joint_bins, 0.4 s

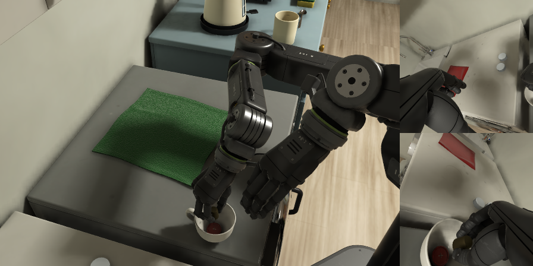R joints 91 60 -86 121 65 -70 52, 506 -187 927, -1 0 -100, 97 23 -1, 13, tips 13 25 104, 20 50 105, 5 51 105, -9 35 47, -18 35 43. L joints 147 5 -114 92 -70 68 -101, 470 -66 1119, 0 0 -100, -100 0 0, 81, tips 13 10 103, 18 -89 104, 3 -90 105, -11 -90 102, -24 -88 86. Torso joints 615. Camera 733 207 1586, -32 -65 -69, -89 45 0

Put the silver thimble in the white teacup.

122 128 126 129 121 132 131 37 127 118 131 129 134 129 128 133 130 128 127 128 128 128 128 128 128 128 128 128 128 128 255 128 128 128 128 128 128 128 128 128 128 128 128 128 128 128 128
